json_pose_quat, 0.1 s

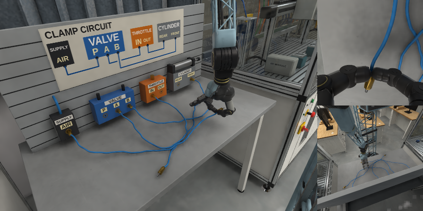R 312 -319 58, 7 -19 -98, 99 -13 9, 0, tips 0 -10 158, 30 122 159, 0 13 161, -30 120 162. Base. Camera 60 429 555, 54 -67 -51, -80 -59 -6
{"arm": {"position": [0.312, -0.319, 0.058], "rotation": [0.094, 0.749, 0.655, -0.036], "gripper": 0.000, "thumb": [0.000, -0.010, 0.158], "index": [0.030, 0.122, 0.159], "middle": [0.000, 0.013, 0.161], "ring": [-0.030, 0.120, 0.162]}, "base": [0.000, 0.000, 0.000]}

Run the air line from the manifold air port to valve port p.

{"arm": {"position": [0.333, -0.293, 0.098], "rotation": [0.094, 0.692, 0.715, -0.036], "thumb": [0.000, -0.002, 0.152], "index": [0.030, 0.113, 0.166], "middle": [0.000, -0.003, 0.152], "ring": [-0.030, 0.114, 0.166]}}
